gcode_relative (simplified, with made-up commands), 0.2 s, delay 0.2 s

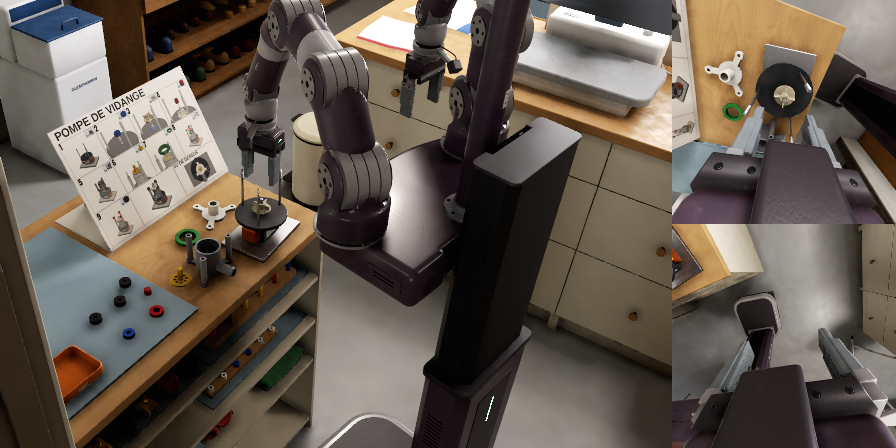R 278 -307 310, 0 0 -100, 0 -100 0, 94. L 454 32 179, 0 0 -100, -97 -26 0, 56. Base. Camera -576 998 1159, 50 -61 -62, -74 -67 6

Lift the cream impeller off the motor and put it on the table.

T2 G91 G1 X-0.5 Y1.2 Z-29.6
